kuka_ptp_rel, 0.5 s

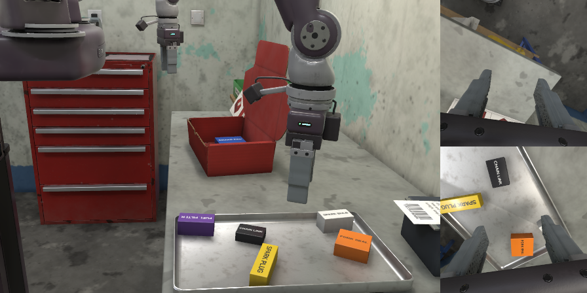R joints 31 51 17 82 0 30 0, 444 -421 109, 0 0 -100, 52 86 0, 74. L joints 30 34 3 128 1 14 -22, 338 347 181, 1 1 -100, -14 99 0, 60. Torso joints 878. Base. Camera 176 -943 358, 24 92 -32, 97 -24 3

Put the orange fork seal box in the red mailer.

R: PTP_REL {A1 -0.47, A2 13.38, A3 -7.54, A4 -18.28, A5 -0.03, A6 12.41, A7 7.82}
L: PTP_REL {A1 0.11, A2 -0.08, A3 0.03, A4 0.11, A5 0.10, A6 -0.09, A7 -0.21}
